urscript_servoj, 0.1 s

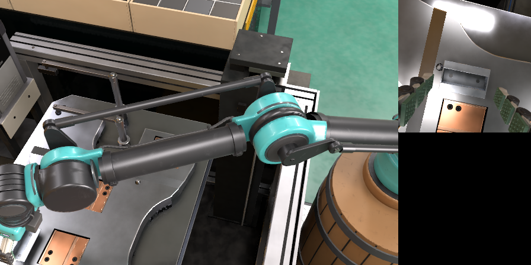R joints -30 68 92 -8 76 31, 1066 415 90, 27 0 -96, 1 -100 0, 92. Camera 582 677 990, 16 -58 -80, -96 -26 0
servoj([-0.5236, 1.1817, 1.6005, -0.1376, 1.3295, 0.5324])
rq_move(53)

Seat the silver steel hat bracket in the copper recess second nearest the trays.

servoj([-0.5216, 1.1931, 1.6097, -0.1372, 1.3293, 0.5304])
